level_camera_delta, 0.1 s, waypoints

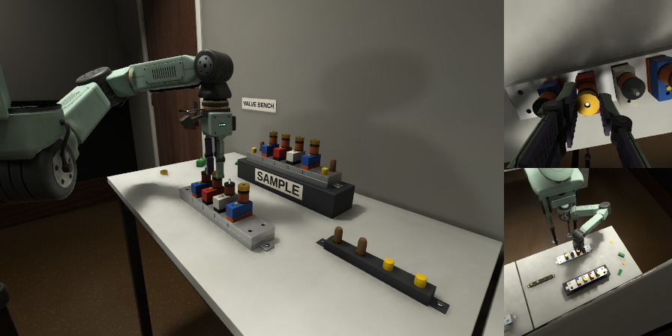R -86 208 609, 0 100 -1, 46 -1 -89, 24. Base. Camera 1175, 0 32 95, 100 -1 0

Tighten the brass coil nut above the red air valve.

R499500501500500500489 B500500500
